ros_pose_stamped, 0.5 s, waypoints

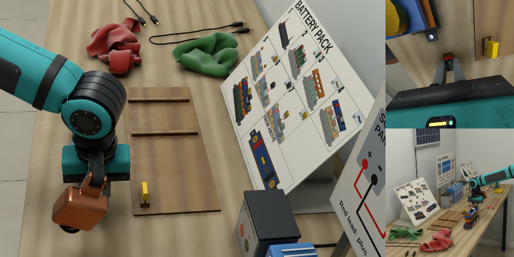R 623 -161 31, 0 0 -100, 100 3 0, 17. Camera 648 -741 719, 17 74 -65, 99 -13 11
pose: {position: {x: 0.6233, y: -0.1609, z: 0.0307}, orientation: {x: 0.696, y: 0.718, z: 0.000, w: 0.002}}
gripper: {position: 0.0168}

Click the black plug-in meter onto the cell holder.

pose: {position: {x: 0.6205, y: -0.1580, z: 0.0730}, orientation: {x: 0.696, y: 0.718, z: 0.000, w: 0.002}}
gripper: {position: 0.0003}
